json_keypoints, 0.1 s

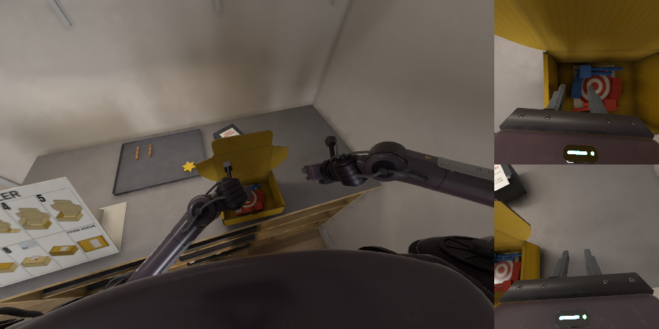R 436 -300 915, 57 5 -82, 9 -100 -1, 30. L 389 -4 872, 40 -1 -92, -2 -100 0, 42. Base. Head -9 54. Camera 125 -13 1440, 57 -9 -81, -15 -99 0
{"right": {"points": [367.2, -306.1, 1013.7, 433.6, -274.8, 915.6, 437.9, -324.3, 915.3]}, "left": {"points": [341.8, -3.3, 981.7, 388.6, -35.4, 871.6, 390.0, 26.5, 871.5]}, "base": [0.0, 0.0, 0.000], "head": [-0.150, 0.950]}

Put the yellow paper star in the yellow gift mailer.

{"right": {"points": [367.4, -306.0, 1013.6, 433.8, -274.7, 915.5, 438.1, -324.2, 915.2]}, "left": {"points": [344.1, 3.2, 1011.6, 388.9, -28.6, 900.5, 390.4, 33.3, 900.7]}}
